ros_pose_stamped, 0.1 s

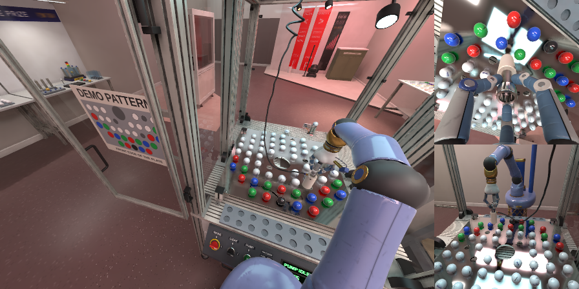R 621 -107 237, 4 -1 -100, -1 100 -1, 19, tips 0 -17 146, 15 9 146, -15 10 146. Base. Head 20 39. Camera 21 180 778, 73 27 -63, 34 -94 0
pose: {position: {x: 0.6206, y: -0.1075, z: 0.2374}, orientation: {x: -0.003, y: 1.000, z: -0.003, w: 0.022}}
gripper: {position: 0.0191}
thumb: {thumb_x: 0.0000, thumb_y: -0.0170, thumb_z: 0.1456}
index: {index_x: 0.0146, index_y: 0.0093, index_z: 0.1463}
middle: {middle_x: -0.0155, middle_y: 0.0099, middle_z: 0.1459}
base: {forward: 0.0000, left: 0.0000, turn_left: 0.000}
head: {pan: 0.351, tilt: 0.680}

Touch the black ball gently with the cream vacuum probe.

pose: {position: {x: 0.6495, y: -0.1358, z: 0.2379}, orientation: {x: -0.003, y: 1.000, z: -0.004, w: 0.026}}
gripper: {position: 0.0047}
thumb: {thumb_x: -0.0010, thumb_y: -0.0043, thumb_z: 0.1391}
index: {index_x: -0.0046, index_y: -0.0026, index_z: 0.1343}
middle: {middle_x: 0.0014, middle_y: 0.0024, middle_z: 0.1369}
base: {forward: 0.0002, left: 0.0001, turn_left: 0.000}
head: {pan: 0.349, tilt: 0.682}
